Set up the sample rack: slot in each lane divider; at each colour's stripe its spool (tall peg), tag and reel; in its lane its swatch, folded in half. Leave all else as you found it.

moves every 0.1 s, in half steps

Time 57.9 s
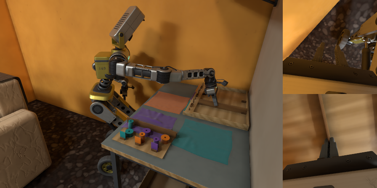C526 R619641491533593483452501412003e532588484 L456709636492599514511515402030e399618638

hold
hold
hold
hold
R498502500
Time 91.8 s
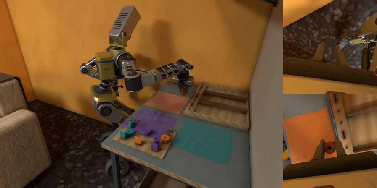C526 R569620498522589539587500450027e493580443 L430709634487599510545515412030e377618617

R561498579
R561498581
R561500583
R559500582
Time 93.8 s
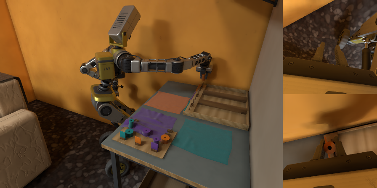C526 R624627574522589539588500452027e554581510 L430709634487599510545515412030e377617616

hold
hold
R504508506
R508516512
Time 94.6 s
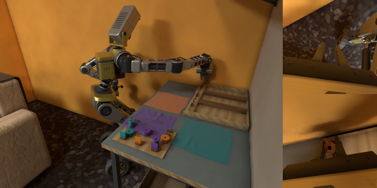C526 R626631577522589539588500452027e554583515 L430709634487599510545515412030e377617616

hold
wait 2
R500502498
R500506498
R500510498
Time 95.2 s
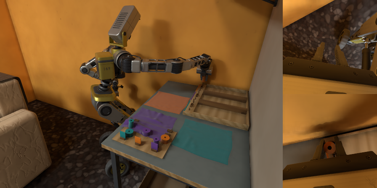C526 R626632577522589539588500452027e554584515 L430709634487599510545515412030e377617617

R500510500
R500510500
R500508500
R500508500
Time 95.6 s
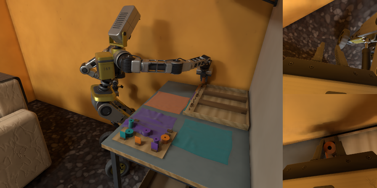C526 R626634577522589539588500452027e554585515 L430709634487599510545515412030e377617617

R502508500
R502510500
R502508500
R502508500
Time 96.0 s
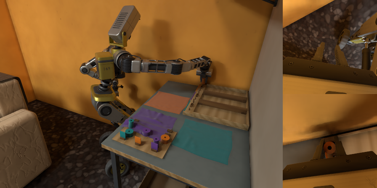C526 R627636577522589539588500452027e554586516 L430709634487599510545515412030e377617617

R502508500
R502512500
R502512498
R502510498
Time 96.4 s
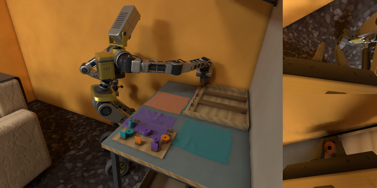C526 R627638577522589539588500452027e554587516 L430709634487599510545515412030e377617617

R502508498
R500510500
R500510500
R498510498
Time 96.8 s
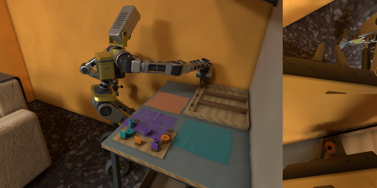C526 R627640577522589539587500452027e554588515 L430709634487599510545515412030e377617616

R498508498
hold
hold
R500500500500500500500
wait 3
R500500500500500500514
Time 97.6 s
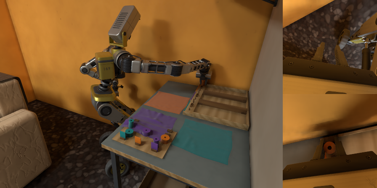C526 R626640576522589540587500452027e554588515 L430709634487599510545515412030e377617616

R500500500500500500511
hold
hold
hold
hold
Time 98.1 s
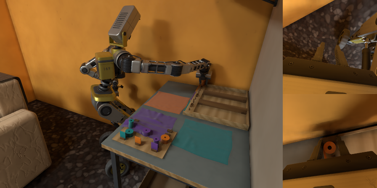C526 R626640576522589540587500452038e554588515 L430709634487599510545515412030e377617617

R496486496500500500505
R492472490
R491462486
R487458481
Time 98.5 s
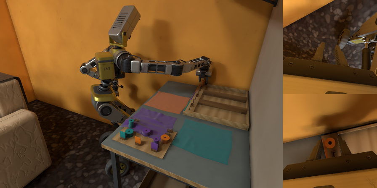C526 R625634574522589540587500451043e554586511 L430709634487599510545515412030e377617617

R473454463
R458454440500498502500
R451454426
R447458422e470480403
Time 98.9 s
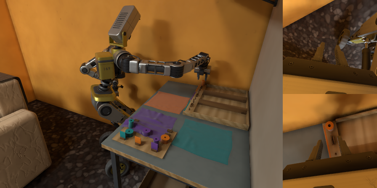C526 R616624561522589540588500452043e551582494 L430709634487599510545515412030e377617616

R445474420498500502500
R443490418
R445500414496500504500
R446498410496500504500
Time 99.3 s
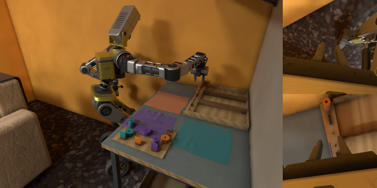C526 R605621543521590537587500452043e542581475 L430709634487599510545515412030e377617617

R446496410496500504500
R444496412496500504500
R442498412496500504500
R442500410496500504500
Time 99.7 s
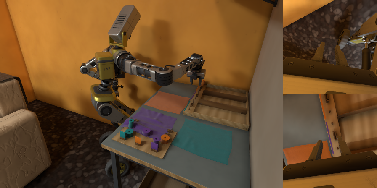C526 R592621524520592535587500451043e529581460 L430709634487599510545515412030e377617617

R444502408496500504500
R446502412496500504500
R446504412
R444506412496500504500
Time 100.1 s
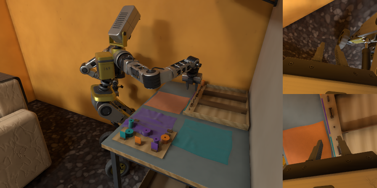C526 R581621504518593533587500451043e513580449 L430709634487599510545515412030e377617616

R446506412
R445504414496500504500e421500473
R444502412496502504500e421504479
R442500412e421504485
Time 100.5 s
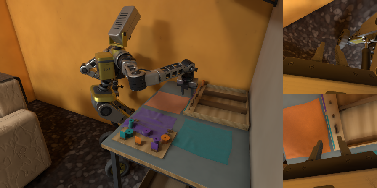C526 R569622485517594530587500450043e495579443 L430709634487599510545515412030e377618616

R442498412496500502500e422500489
R441500414494500504500e426500493
R443502416
R443502416496500504500
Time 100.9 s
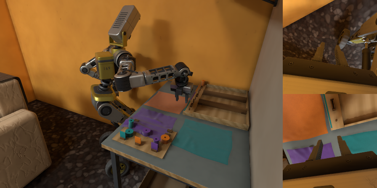C526 R556622467515595527587500450043e479580441 L430709634487599510545515412030e377617617

R443500414496500504500
R442500412496502502500
R442500412496502502500
R442500412496500504500e456504508
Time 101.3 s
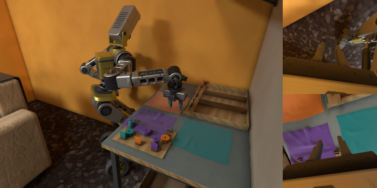C526 R544622448514596525586500450043e466579443 L430709634487599510545515412030e377617617

R442502412496500504500e464506509
R440506411496500502500
R445512418496500502500
R453520428
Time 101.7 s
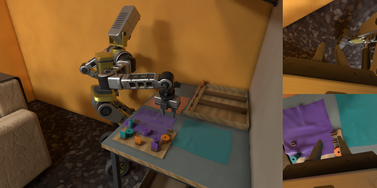C526 R532624429513597523586500450043e459580444 L430709634487599510545515412030e377617616

R455524434
R455524434
R457522436
R459522436
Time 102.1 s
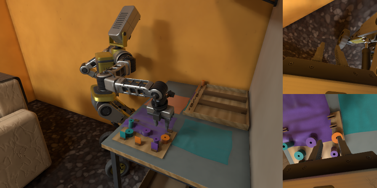C526 R522629415512597522586501450043e457580445 L430709634487599510545515412030e377617617

R457524436
R458522440
R475514463
R493504486
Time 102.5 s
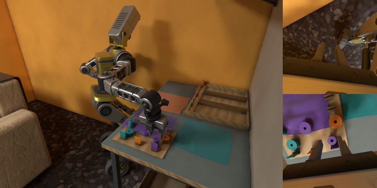C526 R515632405513597523586501450043e458581445 L430709634487599510545515412030e377618617

R500500498
hold
R502504500
R504524498
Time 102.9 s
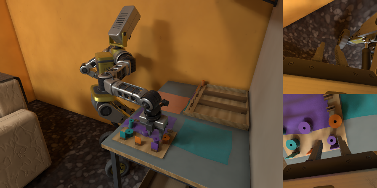C526 R516633405512597522586500450043e458581445 L430709634487599510545515412030e377618617

R508544498
R508554498
R506550500
R504530500
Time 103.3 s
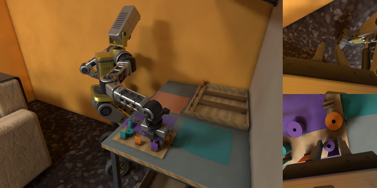C526 R517644405512597522586501450043e460585444 L430709634487599510545515412030e377618617

R502510500500500498500
hold
hold
R500500500500500500494
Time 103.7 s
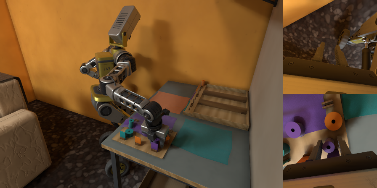C526 R517644405513597522586500450043e460586444 L430709634487599510545515412030e377618617

hold
hold
R500500500500500500494
hold
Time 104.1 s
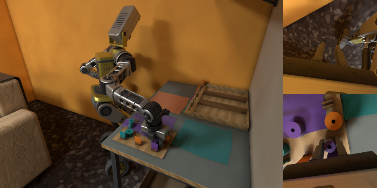C526 R517644405513597522586500450031e460586444 L430709634487599510545515412030e377618617

R500500500500500500494
hold
R500500500500500500494
hold
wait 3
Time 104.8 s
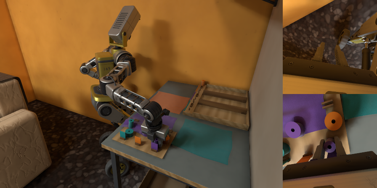C526 R517644405513597522586500450027e460586444 L430709634487599510545515412030e377618617

R498470500
R498438500
R500422502
R506428508
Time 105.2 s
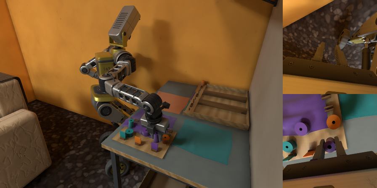C526 R517633405513597522586500450027e459582444 L430709634487599510545515412030e377618617

R521450535
R536472561
R545484576
R549484578
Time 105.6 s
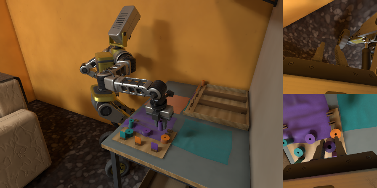C526 R523626416513597522586500450027e457579445 L430709634487599510545515412030e377618617

R551484578
R551486576e514504495
R551486574e520506495
R551486574
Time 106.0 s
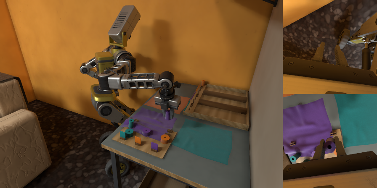C526 R534622433513597522586500450027e460579444 L430709634487599510545515412030e377617617

R555494580
R561500585
R561504585
R557504582
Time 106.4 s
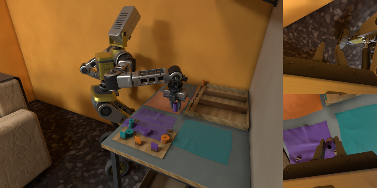C526 R547622450513597522586500450027e468579442 L430709634487599510545515412030e377618616

R555504580
R553506578
R555506580500498500500
R559504582
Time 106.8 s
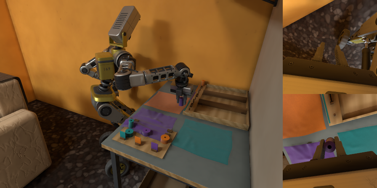C526 R558623468513597522587500450027e481578441 L430709634487599510545515412030e377618617

R559502586
R556502588
R556502588
R559502584
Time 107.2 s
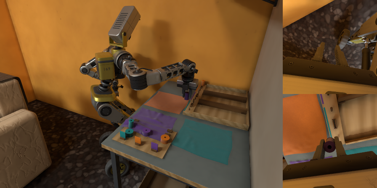C526 R571624487513597522587500450027e499579444 L430709634487599510545515412030e377618617

R559500582
R559496582500498500500
R557494582e582502541
R557498582e578496547 Le504496500
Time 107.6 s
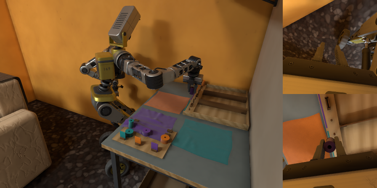C526 R583623505512597522587501451027e518581452 L430709634487599510545515412030e377617617

R557504582e574498549
R557506584
R559504586
R557502586500498498500
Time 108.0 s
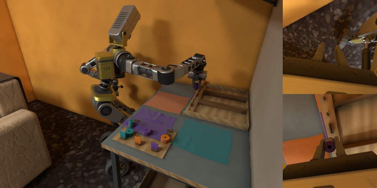C526 R595624523512597522587501451027e534581465 L430709634487599510545515412030e377617617

R549510572
R540520556
R534526547
R530524543
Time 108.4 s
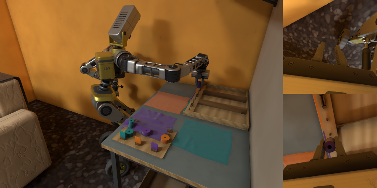C526 R604628537512597522588500452027e544583478 L430709634487599510545515412030e377617617

R519514527e515496525
Re504492506
hold
hold
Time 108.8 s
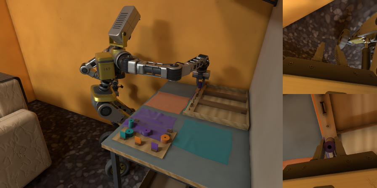C526 R607629540513597522588500452027e546582481 L430709634487599510545515412030e377618617

R500502500
R498504498
R496508496
R494510494
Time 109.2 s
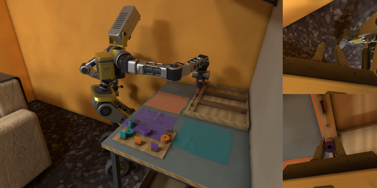C526 R607630540512597522588500452027e545582480 L430709634487599510545515412030e377618617

R494510496
R496510496
R498510496
R498510498
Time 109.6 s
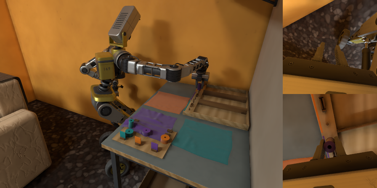C526 R606633539512597522588500452027e545583479 L430709634487599510545515412030e377618617

R500510500
R500510500
R500512500
R498514498500500502500
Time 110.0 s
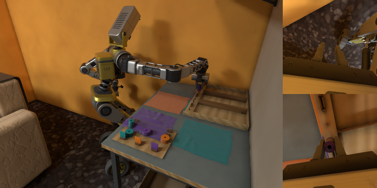C526 R606635539513597523588500452027e545584479 L430709634487599510545515412030e377618617

R498512500
R498512500
R498512500
R498512500
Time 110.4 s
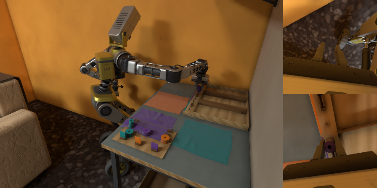C526 R606637539512597523588500452027e545585479 L430709634487599510545515412030e377618617

R498510498
R498510500
R496512500
R496512502
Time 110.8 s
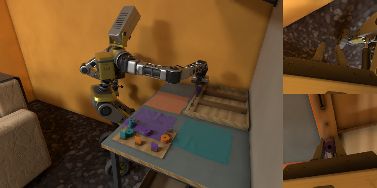C526 R606639539513597523588500452027e544586479 L430709634487599510545515412030e377618617

R500500500500500500500
R498496500
hold
R498498500
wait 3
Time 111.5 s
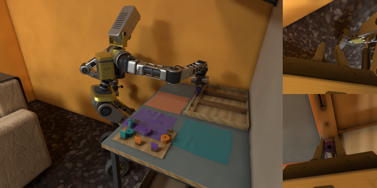C526 R606639539513597523588500452027e544586479 L430709634487599510545515412030e377618617

R498500500500500502500
R498502502
R498506502
R498508502
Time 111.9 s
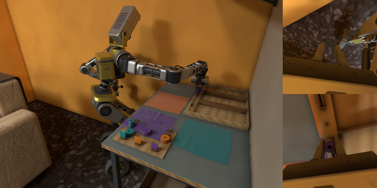C526 R606640539512597523588500452027e545586479 L430709634487599510545515412030e377618617

R498508500
R500508498
hold
R500500500500500500500
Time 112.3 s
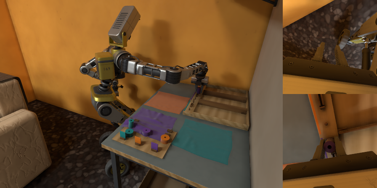C526 R606640539512597523588500452027e545587479 L430709634487599510545515412030e377618617

hold
hold
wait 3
R500500500500500500515
R498500500500500500509
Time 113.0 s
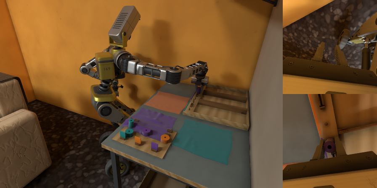C526 R606640539512597523588500452041e545587479 L430709634487599510545515412030e377618617

hold
R500500500
hold
hold
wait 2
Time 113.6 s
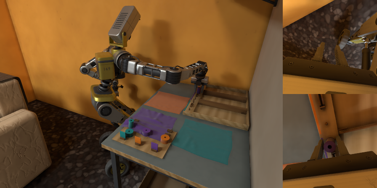C526 R606640539512597523588500452036e544587479 L430709634487599510545515412030e377618617

R498482498
R498462494
R498450492
R494454490
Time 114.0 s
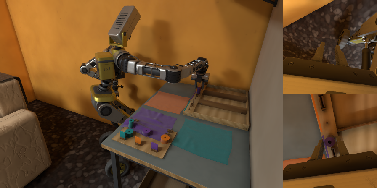C526 R605632538512597523588500452036e544584478 L430709634487599510545515412030e377618617

R477464467500506500500
R458474440500510500500
R447478428500512500500
R445478430500512502500
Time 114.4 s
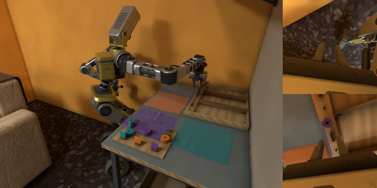C526 R596626526514596522584500446036e537582468 L430709634487599510545515412030e377618617

R443478428500510502500
R443476426500510502500
R445478428500512500500
R451480434498510500500
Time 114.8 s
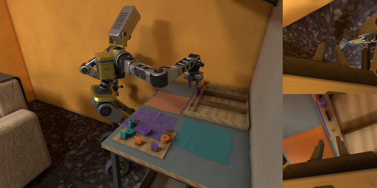C526 R584622510516596521579500439036e522581455 L430709634487599510545515412030e377618617

R468488459500506502500
R489496486500502502500
R500502500
hold
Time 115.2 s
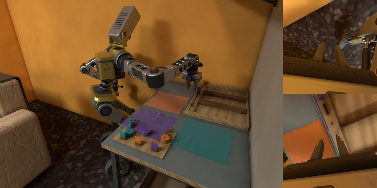C526 R582621507516597520578500437036e517580451 L430709634487599510545515412030e377618617

hold
hold
B500500496
B500500483
B500500466
